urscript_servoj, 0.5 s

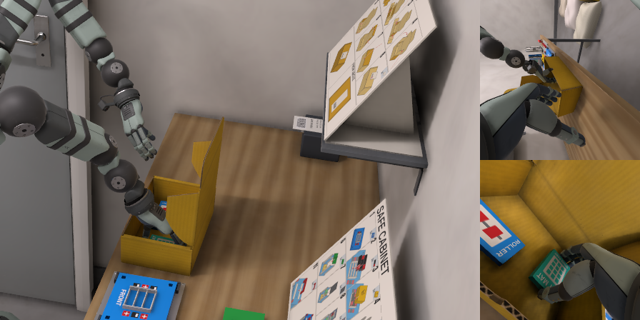R joints 123 -14 36 86 39 0 14, 565 22 801, -1 0 -100, 100 -4 -1, 64, tips 13 2 105, 18 79 105, 3 79 105, -11 79 102. L joints 164 44 -20 125 -20 -11 -131, 466 285 885, 64 7 -77, -11 99 -1, 78, tips 13 6 105, 18 -85 106, 3 -85 105, -11 -85 102. Torso joints 615. Base. Camera 796 -1135 1812, -6 84 -54, 99 14 10
servoj([2.1421, -0.2512, 0.6347, 1.5007, 0.6746, 0.0037, 0.2412]) # right
rq_move(51) # right
set_thumb([0.013, 0.002, 0.105]) # right
set_index([0.018, 0.079, 0.105]) # right
set_middle([0.003, 0.079, 0.105]) # right
set_ring([-0.011, 0.079, 0.102]) # right
servoj([2.8637, 0.7628, -0.3428, 2.1880, -0.3487, -0.1850, -2.2855]) # left
rq_move(8) # left
set_thumb([0.013, 0.006, 0.105]) # left
set_index([0.018, -0.085, 0.106]) # left
set_middle([0.003, -0.085, 0.105]) # left
set_ring([-0.011, -0.085, 0.102]) # left
set_torso([0.615])
set_base([0.000, 0.000, 0.0000])

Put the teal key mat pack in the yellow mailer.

servoj([2.1197, -0.2457, 0.6415, 1.4950, 0.6848, 0.0225, 0.2326]) # right
rq_move(98) # right
set_thumb([0.013, 0.021, 0.104]) # right
set_index([0.018, 0.068, 0.106]) # right
set_middle([0.003, 0.074, 0.104]) # right
set_ring([-0.011, 0.075, 0.102]) # right
servoj([2.8572, 0.7631, -0.3369, 2.1844, -0.3488, -0.1836, -2.2838]) # left
set_index([0.018, -0.085, 0.105]) # left
set_base([0.000, 0.000, -0.0001])
